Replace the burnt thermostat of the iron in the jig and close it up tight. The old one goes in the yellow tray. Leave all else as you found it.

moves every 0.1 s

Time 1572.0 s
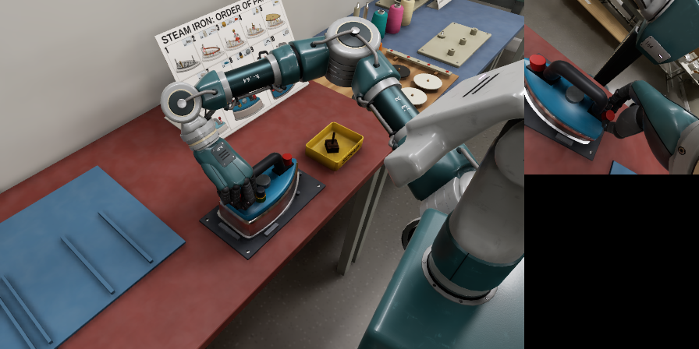C547 R487651378500600500579500438018t515529625i524562626m506563625r490540566l479539559e541592414

Ri500494500m500495500
Ri500494500m500495500
Rm500495500
Rt500499500i500499499m500495500
Rt500502500i499497499m500499499
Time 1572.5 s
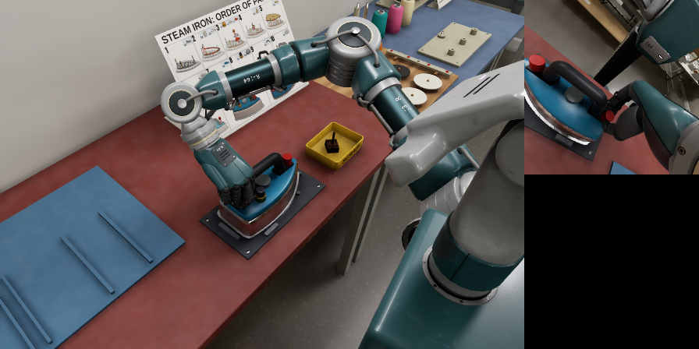C547 R487651378500600500579500438015t515527624i524558626m506557626r490540566l479539559e541592414

Rt501507499i499495498m500498498r500501499l500500499
Rt501510498i499493498m499496497r500500497l501500497
Rt501506499i499494499m500497499
Ri499495498m500497499r500500497l501501497
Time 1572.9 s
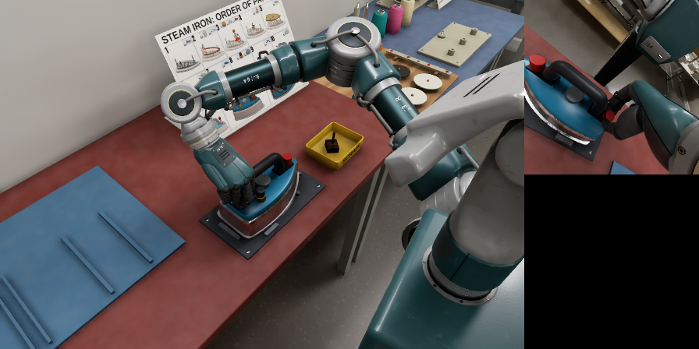C547 R487651378500600500579500438013t515529624i524557626m506558625r490540563l479539557e541592414

Rt501506499i498494498m500496499r500500497
R500499499500503500500t501511497i498492497m499495497r500500497l500500498
R500499499500505500500r500500497l500500498
R500499499500506501500t501512497i498491497m500495498l500500498
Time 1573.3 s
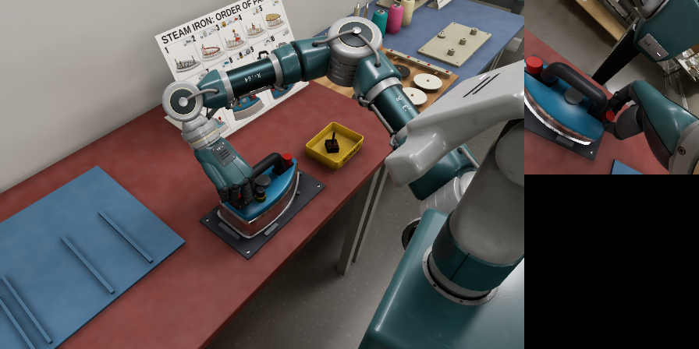C547 R487651378500600500576500435012t514530624i524557626m506557625r490540559l479540554e541592415

R500499498501505501500r500501497l500501498
R500499498501503500500l500501498
hold
Rr499501499l500501499
Rt503513496m499494497
Rt503515496i498490496m499493497r499501499
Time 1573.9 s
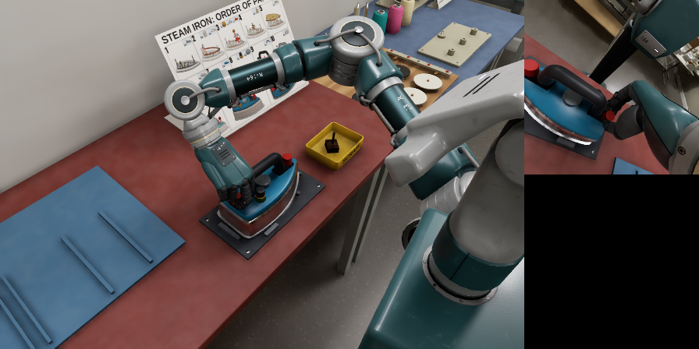C547 R487651378500600500573501432012t514530624i524556626m506557625r490542556l478542551e542592415

Rt503516495i498489496r500502499
R500499499500501500500m500493497
R500499499500503500500t503516495
R500499498500505500500
R500499498500505501500t503510497i497492497m500496498
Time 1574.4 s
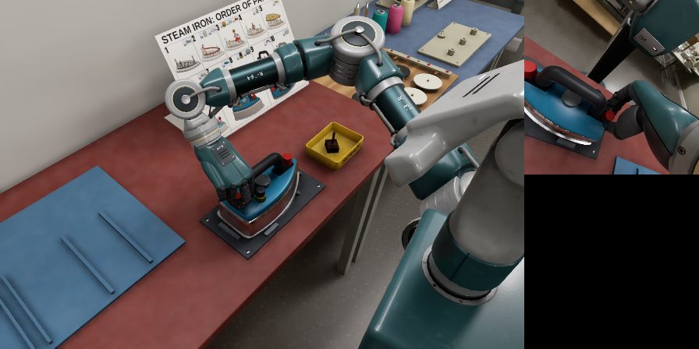C547 R487651378500600500570500429011t514530624i525556626m506557625r490543556l478542551e543592415

R500499499500505501500
R500499499500504500500t503513496i498491496m500495497
Rt504515496i498490496m499493497
R500499498t505516495i498489496
